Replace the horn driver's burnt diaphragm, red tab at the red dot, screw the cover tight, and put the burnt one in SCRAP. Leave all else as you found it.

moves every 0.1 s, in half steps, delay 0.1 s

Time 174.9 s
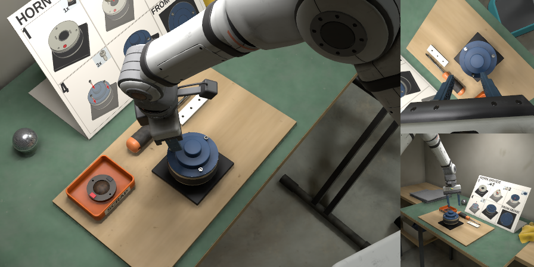C557 R490721391517596521523517404055e539600351

R439504532520444451500
R440514530518446447500
R452540523515456450500
R464568519515466455500
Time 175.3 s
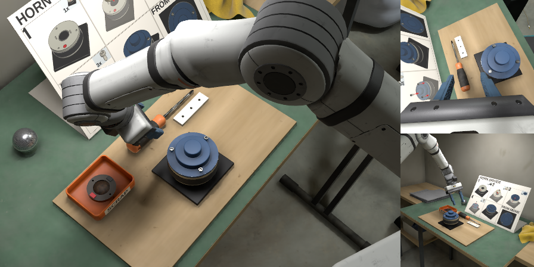C557 R479721397532585541559516421055e526616348

R479576515512476467500
R487562509508484477500
R497534505505492489500
hold
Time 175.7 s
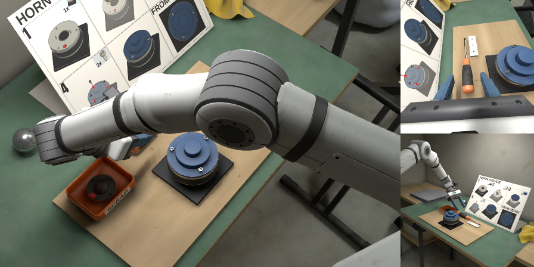C557 R472734401544569557578501438055e515636347

hold
hold
hold
R504520505500500500492
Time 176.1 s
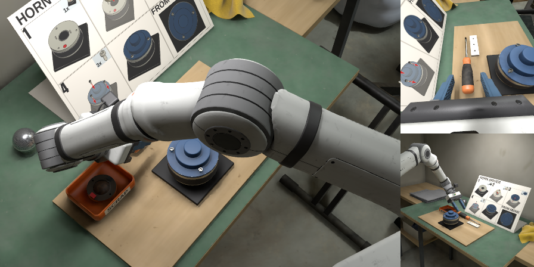C557 R472736401545568558579500439055e514638347

R509538508500502500489
R511544512
R508534510
R505526503
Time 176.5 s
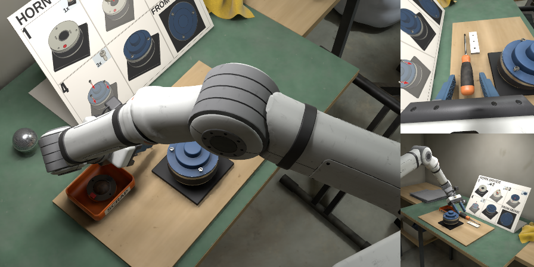C557 R474742402545568558578500438046e514642348

R500522500
hold
R500506500
hold
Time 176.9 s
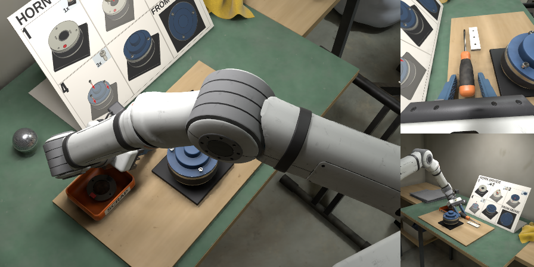C557 R474747403545568558578500438044e513646349

R500500500499500502460
R500498500500500500460
R500498500500500500460
R501500498500500500467
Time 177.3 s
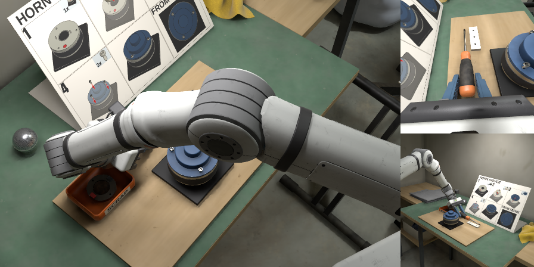C557 R474746403545568558578501438033e513645349

hold
hold
R500500500
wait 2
R498476492495500504500
R495448482488500511500
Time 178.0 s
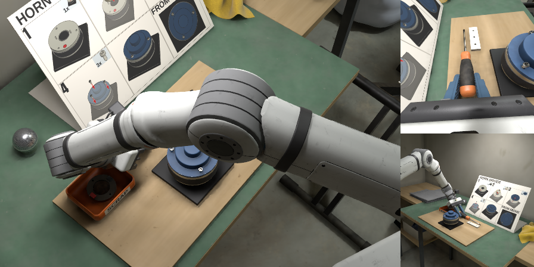C557 R474746403545568558578501438029e513645349

R489418469474500521500
R488408459463500528500
R488404456456500536500
R493410460453502536500
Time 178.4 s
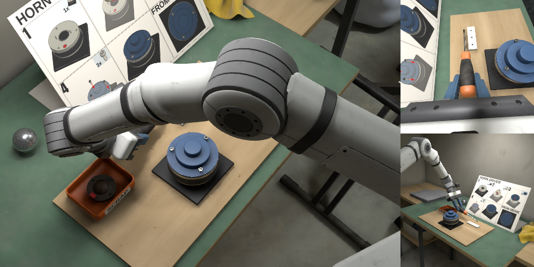C557 R472733398535581546578501438029e519628348

R499422468453502536500
R503438473454500534500
R507460485459500531500
R510478495467500526500
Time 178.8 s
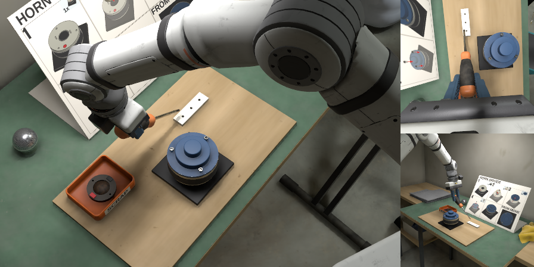C557 R472718391513598517578501437029e533608351

R511502505479500517500
R509516508489500510500
R506516506
hold
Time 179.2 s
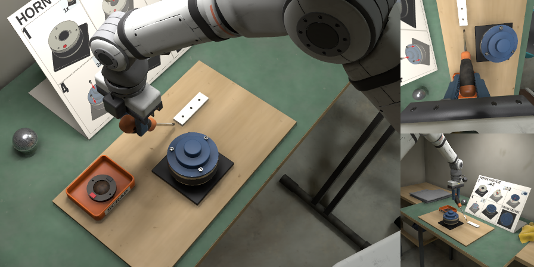C557 R474717391499600501578501437029e539603355

hold
hold
hold
R503502507
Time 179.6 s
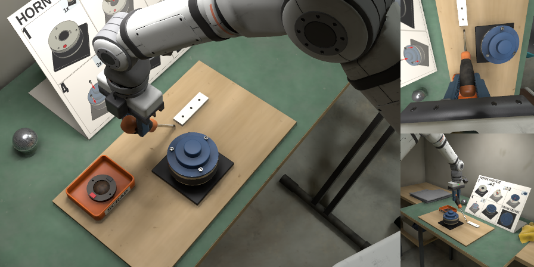C557 R474718392499600500578501437029e538604356

R507502514
R514496519
R517490521
R525480528
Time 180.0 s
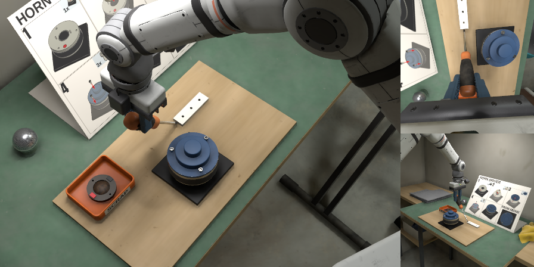C557 R476717394499600500578501437029e539604357

R531474537
R535476542
R534480543
R537484543
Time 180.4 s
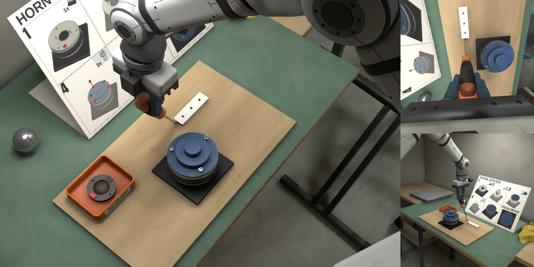C557 R481712400498600499578501437030e543601359

R537488546
R539492547
R537494546
R536498544
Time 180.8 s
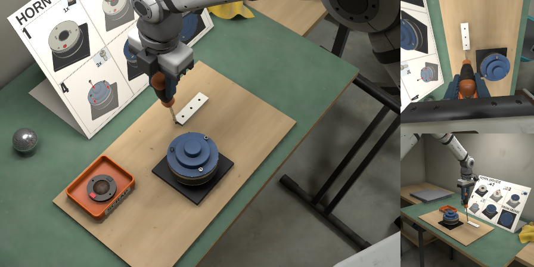C557 R487709409498600499578501437030e548599363

R532500539
R521502526
hold
hold
